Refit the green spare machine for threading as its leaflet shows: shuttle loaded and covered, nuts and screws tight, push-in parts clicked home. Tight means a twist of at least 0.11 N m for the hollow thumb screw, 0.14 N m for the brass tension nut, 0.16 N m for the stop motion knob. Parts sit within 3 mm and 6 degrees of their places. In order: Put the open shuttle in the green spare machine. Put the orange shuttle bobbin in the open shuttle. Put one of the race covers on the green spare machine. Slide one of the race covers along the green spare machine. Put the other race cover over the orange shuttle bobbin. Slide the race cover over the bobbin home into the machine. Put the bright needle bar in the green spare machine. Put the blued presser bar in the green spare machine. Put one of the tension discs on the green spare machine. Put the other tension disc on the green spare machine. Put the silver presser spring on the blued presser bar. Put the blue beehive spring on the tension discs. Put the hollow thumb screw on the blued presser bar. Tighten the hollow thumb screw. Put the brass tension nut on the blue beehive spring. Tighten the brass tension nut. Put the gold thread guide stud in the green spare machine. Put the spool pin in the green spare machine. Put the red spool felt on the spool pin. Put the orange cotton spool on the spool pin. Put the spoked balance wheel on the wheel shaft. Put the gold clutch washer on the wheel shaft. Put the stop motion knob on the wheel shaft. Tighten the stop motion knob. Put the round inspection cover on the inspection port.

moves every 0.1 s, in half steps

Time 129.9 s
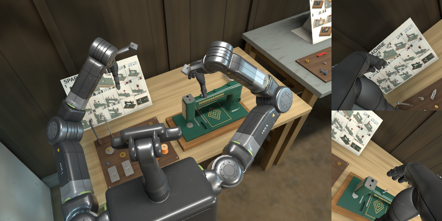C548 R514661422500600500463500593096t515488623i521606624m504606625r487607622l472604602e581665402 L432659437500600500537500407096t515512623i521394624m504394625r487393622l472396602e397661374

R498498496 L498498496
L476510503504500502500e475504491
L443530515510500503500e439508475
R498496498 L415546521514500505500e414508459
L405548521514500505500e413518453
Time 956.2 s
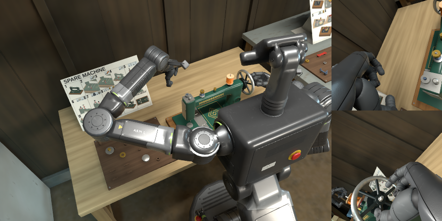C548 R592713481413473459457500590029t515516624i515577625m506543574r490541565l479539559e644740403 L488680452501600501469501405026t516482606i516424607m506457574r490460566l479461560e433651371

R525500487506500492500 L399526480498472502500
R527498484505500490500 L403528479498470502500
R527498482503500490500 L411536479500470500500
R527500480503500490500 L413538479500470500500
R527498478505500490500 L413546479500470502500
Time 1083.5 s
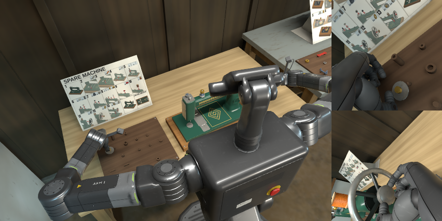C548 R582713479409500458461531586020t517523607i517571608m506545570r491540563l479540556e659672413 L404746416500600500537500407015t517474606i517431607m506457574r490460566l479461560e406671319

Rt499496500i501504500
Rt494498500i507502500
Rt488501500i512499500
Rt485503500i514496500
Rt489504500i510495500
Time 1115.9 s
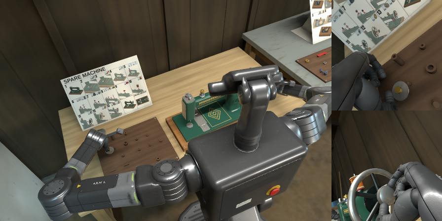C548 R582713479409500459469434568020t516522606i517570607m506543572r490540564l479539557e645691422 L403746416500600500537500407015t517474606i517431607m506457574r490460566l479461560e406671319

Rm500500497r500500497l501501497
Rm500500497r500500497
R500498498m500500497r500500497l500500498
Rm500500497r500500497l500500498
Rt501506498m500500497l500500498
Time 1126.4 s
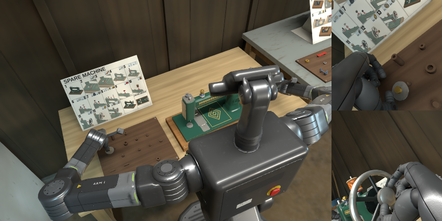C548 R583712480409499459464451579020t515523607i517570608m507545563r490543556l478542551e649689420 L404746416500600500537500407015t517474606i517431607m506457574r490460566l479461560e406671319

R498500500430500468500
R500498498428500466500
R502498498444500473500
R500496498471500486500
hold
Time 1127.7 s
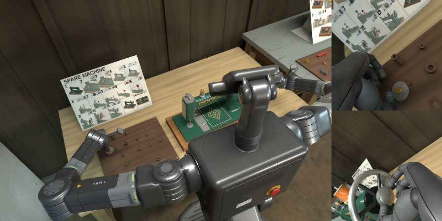C548 R583713480409500459459498591023t515521607i517572608m507545563r490543556l478542551e657678414 L403746416500600500537500407015t517474606i517431607m506457574r490460566l479461560e406671319

Ri499505500m500500501r500499501l500500501
Rt501498500m500499505r500498504l500498504
Ri500501500m500498507l500499503
Rm500498508r500498506l501498505
Rm500500506r500500504l500500503
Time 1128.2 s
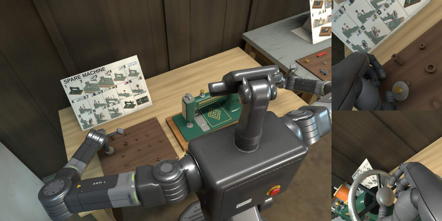C548 R583713480409500459459498591027t515518607i516576608m507543569r490541559l478541554e657678414 L403746416500600500537500407015t517474606i517431607m506457574r490460566l479461560e406671319

Rr500500503l500500503
Rm500501502r500500502l500500502
Rr500500502
Rr500500502l500500501
Rr500500502l500500501
Rl501499502
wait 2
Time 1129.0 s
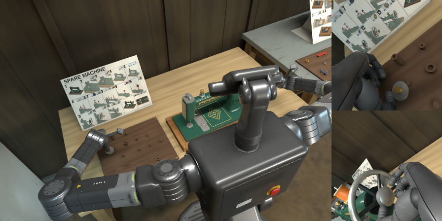C548 R583713480409500459459498591027t516518607i516576608m506544574r490541566l479539560e657678414 L403746416500600500537500407015t517474606i517431607m506457574r490460566l479461560e406671319

R500498498504500502500
R500498498523500509500
R500500498539500518500
R500500500547500521500
R500500500549500523500
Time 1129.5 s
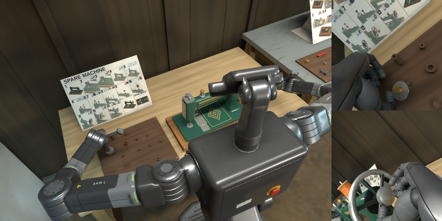C548 R583713480409500459460473588027t516518607i516576608m507544574r490541566l479539560e654682416 L403746416500600500537500407015t517474606i517431607m506457574r490460566l479461560e406671319

R500498500549500523500
R498500498547500523500
R500498500547500523500
R500500500547500523500
R500500500545498520500
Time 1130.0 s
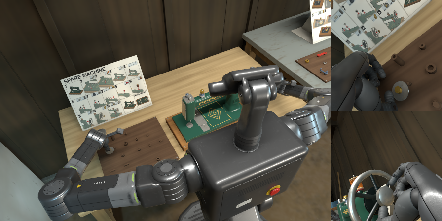C548 R584713480409500459469435569027t516518607i516576608m507544574r490541566l479539560e645693422 L403746416500600500537500407015t517474606i517431607m506457574r490460566l479461560e406671319

R498500498527498513500
hold
hold
R502496498500500500500
hold
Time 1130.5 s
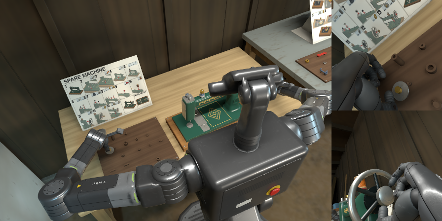C548 R583713480409499459475422557027t516518607i516576608m507544574r490541566l479539560e641696424 L403746416500600500537500407015t517474606i517431607m506457574r490460566l479461560e406671319

R500498498
hold
hold
Ri500499500
Rt501505500i501495500
hold
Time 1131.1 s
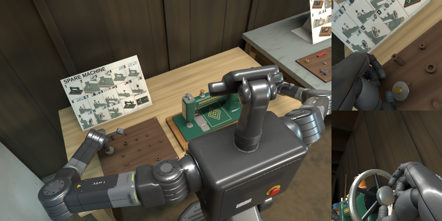C548 R583713479409499459475422557024t516520607i517573608m507544574r490541566l479539560e641696423 L403746416500600500537500407015t517474606i517431607m506457574r490460566l479461560e406671319

Ri501494500
Ri500495500
Rt500501500i500500499
Rt500498500i500499499
Rt500499499i501496498l500500499
Rt500501499i501494498m500500497r500500497l500500498
Ri501493498l500500497
R500498498t500504499i501492498m500500497r500500497
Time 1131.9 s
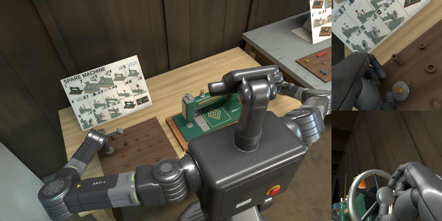C548 R583713480409499459475422557019t517523606i517570608m507544571r490541563l479539558e641696424 L403746416500600500537500407015t517474606i517431607m506457574r490460566l479461560e406671319

Rt500504499i501491498m500500497r500500497l501500497
Rt500505499i501491497m500500497r500500497
R500498498m500500497l501501498
Rm500500497r500500497l500500498
Rm500500497l500500498
Rm500500497r500501497l500500498
R500498500
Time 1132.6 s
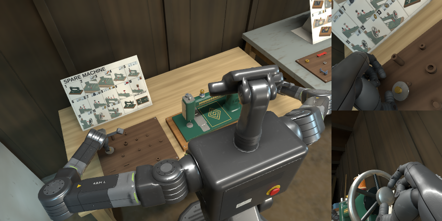C548 R583713480409500459474422557019t516523607i517570608m507544566r490540559l479539553e641696424 L403746416500600500537500407015t517474606i517431607m506457574r490460566l479461560e406671319

Rm500501498l500501499
hold
Rr499501499l500501499
hold
hold
Rm500500499r500501499l500501499
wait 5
R500498498496500498500
R500498500475500489500
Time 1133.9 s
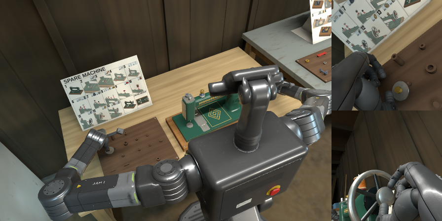C548 R583713480409500458474422557020t516523607i517569608m507545562r490543556l478542551e641696424 L403746416500600500537500407015t517474606i517431607m506457574r490460566l479461560e406671319

R500498500455500480500
R500498498447500475500
R500498498442500473500
R500498498436500469500t503506498
R500496500430500466500
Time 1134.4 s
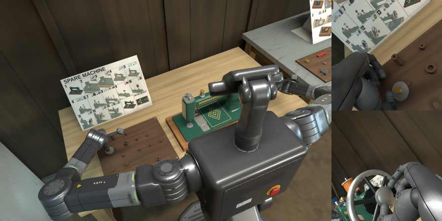C548 R583713480409499458461464585020t514522607i517569608m507545562r490543556l478542551e652685417 L403746416500600500537500407015t517474606i517431607m506457574r490460566l479461560e406671319

R500496500434502468500
R500498500457502480500
hold
R500496500498500498500t503505497i501493497
Rt504506497
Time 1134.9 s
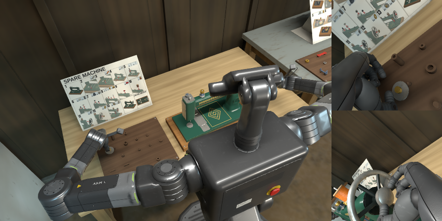C548 R583713480409500459459498591020t515522607i517569608m507545562r490543556l478542551e657678414 L403746416500600500537500407015t517474606i517431607m506457574r490460566l479461560e406671319

Rt504507497i501492497
Rt502505498i501494498
Rt500501500i500498500
Rt499499500i500501500
Rt499498500i500502500
Rt499497500i499503500
Rt499496500i499505500m500500502r500499501l500499501
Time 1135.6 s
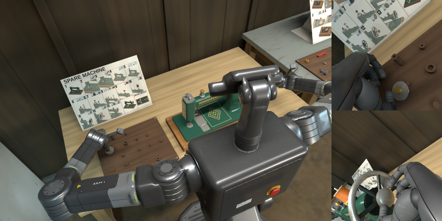C548 R583712480409500459459498591023t515520607i517571608m507545562r490543556l478542551e657678414 L403746416500600500537500407015t517474606i517431607m506457574r490460566l479461560e406671319

Rt501497499i500506499m500499506r500497503
Ri500504499m500498507r500498506l501498505
Rm500499507r500499504l501499504
Rt501500500m500500506r500500503
Rr500500502l500500502
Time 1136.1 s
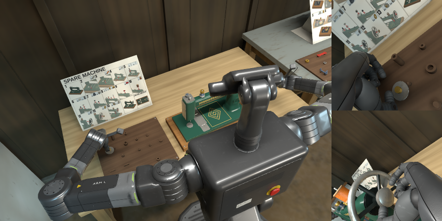C548 R583713480409500459459498591028t516517607i517576607m507543571r490540561l479540555e657678414 L403746416500600500537500407015t517474606i517431607m506457574r490460566l479461560e406671319

Rr500500502
Rm500500501r500500502l500500502
Rr500500502l500500502
Rr500500502
Rr500500502l500500502
hold
Rr500500501
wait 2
R498498500504500502500t500499500i500501500
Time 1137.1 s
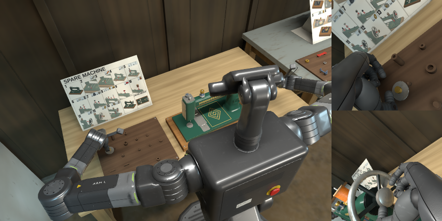C548 R583713480409500459459498591028t516517607i517576607m507543574r490540566l478540559e657678414 L403746416500600500537500407015t517474606i517431607m506457574r490460566l479461560e406671319

R498498500508500504500
R498500498514500507500
R498500498519500509500e494522502
R496500498523500511500
R496500498527498513500
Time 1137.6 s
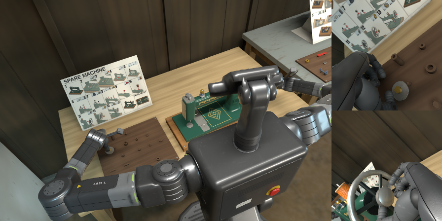C548 R583713480409500459459485590029t516516607i516577607m507543574r490540566l478540559e655682415 L403746416500600500537500407015t517474606i517431607m506457574r490460566l479461560e406671319

R496498498529498512500
R496500498529500512500
R496500496529500512500
R496500496529500514500
R494498496525500513500
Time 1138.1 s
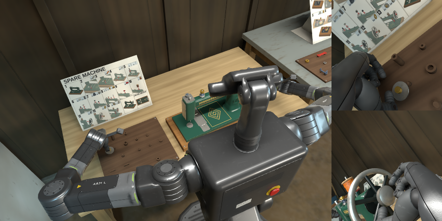C548 R582713480409500458463456582029t516516607i516577607m507543574r490540566l478540559e651688417 L403746416500600500537500407015t517474606i517431607m506457574r490460566l479461560e406671319

R496500498521500509500
R498498498516498507500
R500498498510498505500
R500498498506500504500
hold
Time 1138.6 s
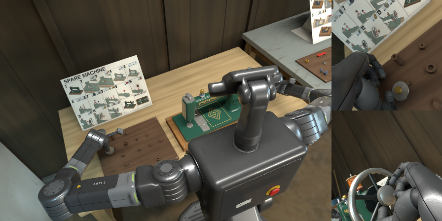C548 R581713479409500458465444575029t516516607i516577607m507543574r490540566l478540559e648692419 L403746416500600500537500407015t517474606i517431607m506457574r490460566l479461560e406671319

R500498498500500500500
R500498500
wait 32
Rt500505499i500495500
hold
Ri500495500
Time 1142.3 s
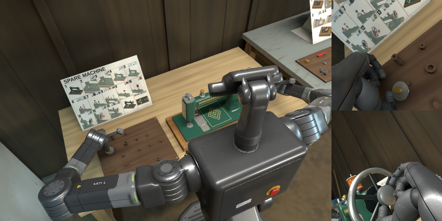C548 R581713479409500458465444575024t516520606i516573607m507543574r490540566l478540559e648692419 L403746416500600500537500407015t517474606i517431607m506457574r490460566l479461560e406671319

Rt501503500i501495500
Rt500498500i500495500
Rt501500500i500498499
Rt500507498i501493497m500500498r500500498l501500498
Rt501515496i502487494m500500497r500500497
Rt501516496i503485493m500500497l501500497
Ri503483493m500500497r500500497
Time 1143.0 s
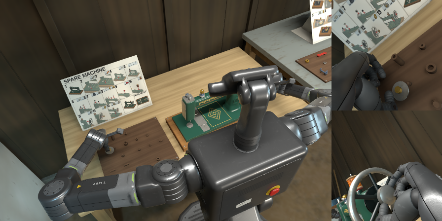C548 R581713479409500458465444575020t516522606i517570607m507543571r490540563l479540557e648692419 L403746416500600500537500407015t517474606i517431607m506457574r490460566l479461560e406671319

Rt502517495m500500497r500500497l500500498
Rm500500497l500500498
Rm500500497r500500497l500500498
hold
Rm500500497r500501497l500501498
hold
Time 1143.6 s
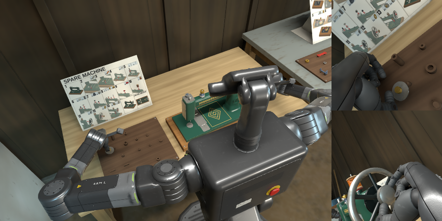C548 R581713479409500458465444575019t516522607i517570608m507544566r490540558l479540553e648692419 L403746416500600500537500407015t517474606i517431607m506457574r490460566l479461560e406671319

hold
R498498498496500498500m500501498r500501498l500501498
R498498498492500496500
R498498498490500495500
R498498498490500495500m500501499r499502499
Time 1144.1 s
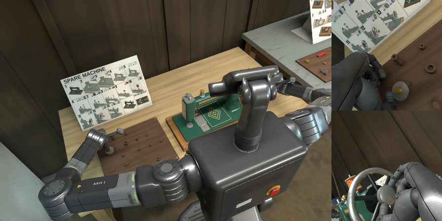C548 R581713479409500458464449578020t515522607i517569608m507545563r490542556l478541551e649691418 L404746416500600500537500407015t517474606i517431607m506457574r490460566l479461560e406671319

R498498498490500495500
R498498498490500497500
R498498498492500496500
R500498498500500500500
hold
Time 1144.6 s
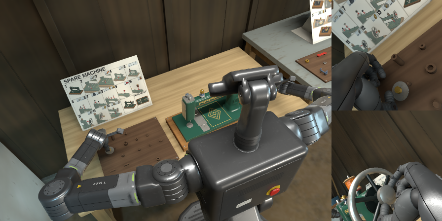C548 R581713479409500458463453580020t515523607i517569608m507545563r490543556l478542551e650689418 L403746416500600500537500407015t517474606i517431607m506457574r490460566l479461560e406671319

hold
hold
hold
hold
hold
hold
hold
hold
Rt505517494
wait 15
R498498500498500498500
R498498500494500496500
R498498500492500496500t506517493i503484493
R498498498492500496500
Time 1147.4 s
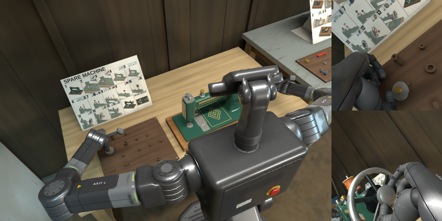C548 R581713479409500458462456581020t515523607i518569608m507545563r490543556l478542551e651689418 L404746416500600500537500407015t517474606i517431607m506457574r490460566l479461560e406671319

R498498498494500496500
R498496498494500496500
hold
R500498498502500500500
hold
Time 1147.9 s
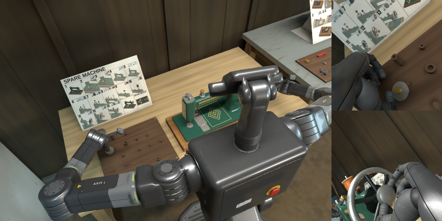C548 R581713479409500458462457582020t516523607i518569608m507545563r490543556l478542551e651688417 L403746416500600500537500407015t517474606i517431607m506457574r490460566l479461560e406671319

R500498498500500500500
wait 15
Rt506517493
hold
hold
hold
hold
hold
hold
hold
hold
hold
hold
hold
hold
Rt503509497i500491497
Rt501500500i500499500
Rt500499500i500501500
Rt500498500i501502500
Rt499497500i500502500
R498498500t500497500i500502500
Rt498493503i498509501m500499504r500498504l500500502
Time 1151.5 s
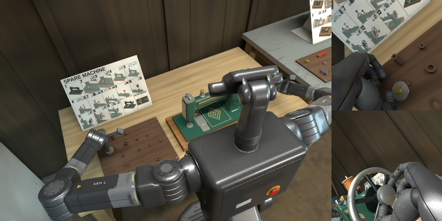C548 R581713479409500458461458582024t516520607i518573608m507545563r490543556l478542551e651688417 L403746416500600500537500407015t517474606i517431607m506457574r490460566l479461560e406671319

Rt499495502i498507501m500498507r500499504l500499503
Rm500498507r500498507l501498506
Rm500500507
Rr500500503l500500503
Rm500500504r500500502l500500502
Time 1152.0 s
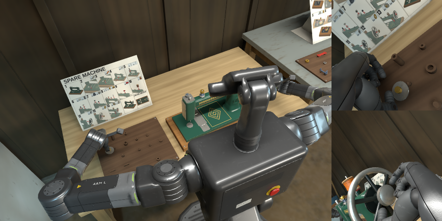C548 R581713479409500458461458582032t515515609i516579609m507544573r490541563l478540557e651688417 L403746416500600500537500407015t517474606i517431607m506457574r490460566l479461560e406671319

R504498500r500500502l500500502
R508498502
R512498503r500500502
R512498505
R514498505
